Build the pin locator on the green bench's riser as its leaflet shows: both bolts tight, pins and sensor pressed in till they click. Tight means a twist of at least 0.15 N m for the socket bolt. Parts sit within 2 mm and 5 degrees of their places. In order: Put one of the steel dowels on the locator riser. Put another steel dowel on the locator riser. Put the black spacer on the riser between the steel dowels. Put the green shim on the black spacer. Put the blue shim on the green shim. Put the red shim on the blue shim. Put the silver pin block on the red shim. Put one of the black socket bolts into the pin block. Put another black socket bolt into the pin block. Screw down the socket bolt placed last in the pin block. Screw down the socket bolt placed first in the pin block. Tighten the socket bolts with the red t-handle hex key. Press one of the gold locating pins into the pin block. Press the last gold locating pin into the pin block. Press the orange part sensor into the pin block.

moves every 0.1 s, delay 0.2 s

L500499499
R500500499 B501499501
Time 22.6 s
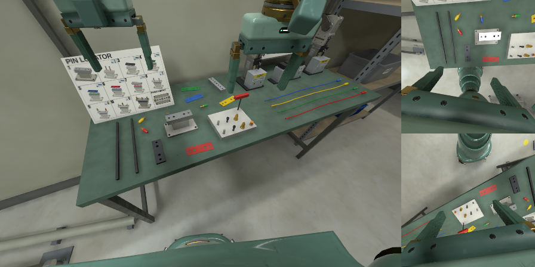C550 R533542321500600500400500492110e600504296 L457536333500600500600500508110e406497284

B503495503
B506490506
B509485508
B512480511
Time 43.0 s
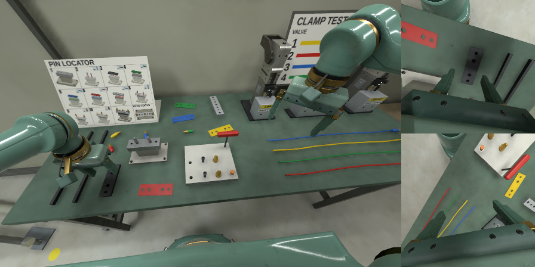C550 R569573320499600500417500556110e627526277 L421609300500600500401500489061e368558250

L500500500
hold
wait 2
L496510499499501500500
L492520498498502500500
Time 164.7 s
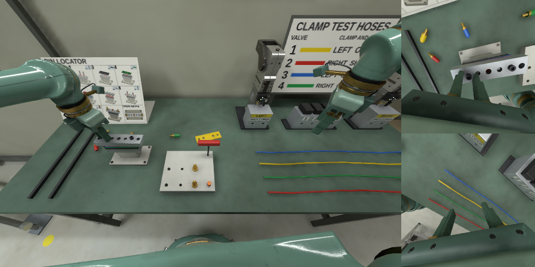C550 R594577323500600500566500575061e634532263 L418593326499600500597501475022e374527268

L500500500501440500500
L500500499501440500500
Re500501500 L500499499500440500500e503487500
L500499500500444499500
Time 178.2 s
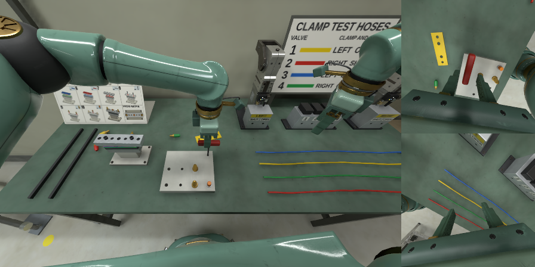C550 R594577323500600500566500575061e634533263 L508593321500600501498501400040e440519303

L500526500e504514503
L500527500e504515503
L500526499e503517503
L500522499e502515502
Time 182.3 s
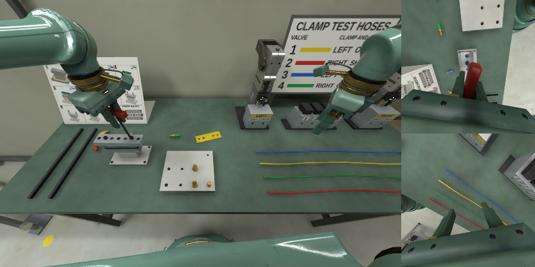C550 R594576323500600500566500575061e634533263 L439575326500600500467499406016e385516278

hold
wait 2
L500499500
hold
L500499500
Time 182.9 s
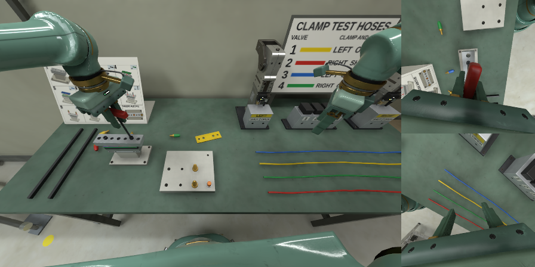C550 R594577323500600500566500575061e634533263 L439575326500600500467500406016e385516278

L500499500
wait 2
L501502500
L501504499
L500505499
L500505499
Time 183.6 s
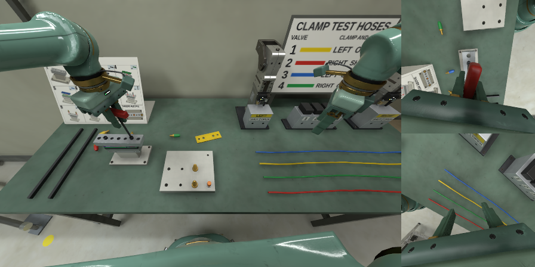C550 R594576323500600500566500575061e634533263 L439576326500600500467500406016e385516278

L500503500
hold
hold
L501500501501525499500
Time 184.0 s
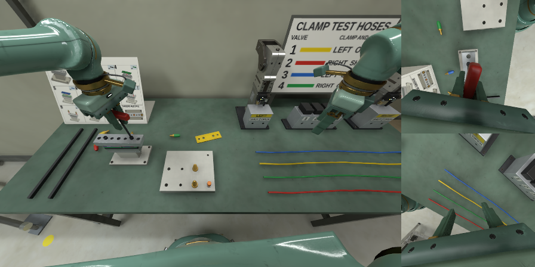C550 R594576323500600500566500575061e634533263 L439577326500600500467500406016e385517279

L502500502501545499500
L501500502500534500500
L501500501500514500500
hold
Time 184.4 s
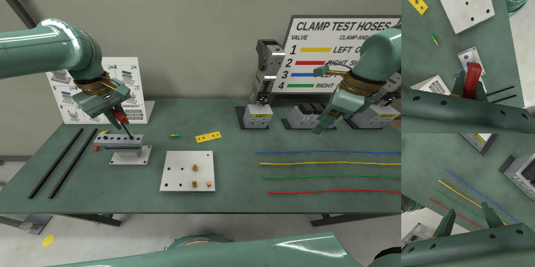C550 R594576323500600500566500575061e634533263 L440577327500600500432500427017e385521280

L500500500
L500500500500500500500
L500500499500492500500
L499500499500484500500
L499500499500487500500
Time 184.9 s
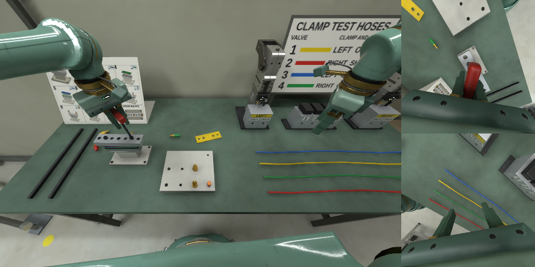C550 R594577323500600500566500575061e634533263 L440577327500600500432500427017e384521280

hold
hold
L498488499500499500500
L493479498500497500500
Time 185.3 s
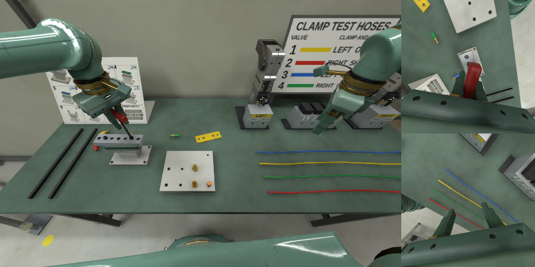C550 R594577323500600500566500575061e634533263 L440577327500600500443500418016e384520279

L476484496500492500500
L461496494500487500500
L461502494500486500500
L471503495500490500500
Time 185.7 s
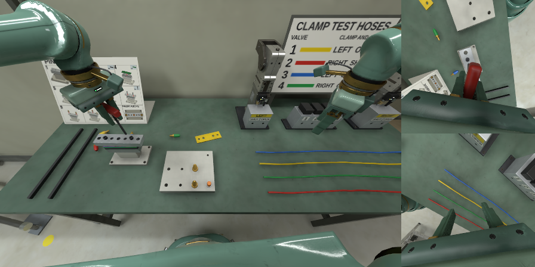C550 R594577323500600500566500575061e634533263 L435572326500600500447500415016e382517276

L485502497500495501500
L495501499500498501500
hold
hold
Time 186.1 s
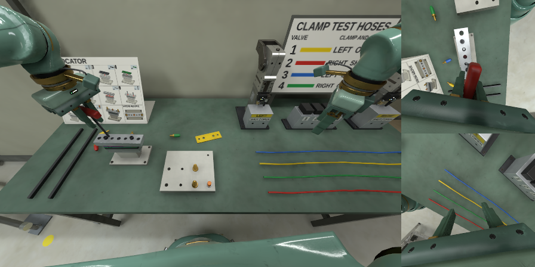C550 R594576323500600500566500575061e634533263 L422573324501600500461500408016e376520268

L494501502
L488503504
L486504505
L487504504
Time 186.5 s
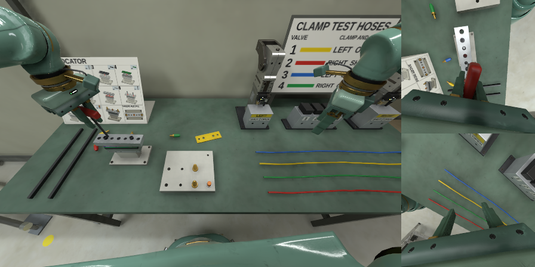C550 R594576323500600500566500575061e634533263 L421573325500600500461500408016e376520268

L493502502
hold
hold
hold
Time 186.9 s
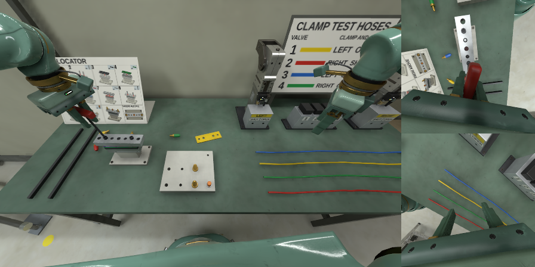C550 R594576323500600500566500575061e634533263 L416575327500600500461500408016e375522267

hold
L500502499
L500504499
L500505500
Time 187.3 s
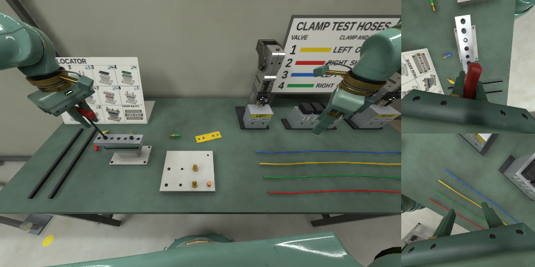C550 R594576323500600500566500575061e634533263 L416575327500600500461500408016e375522267

L500504500
L500503499
hold
hold
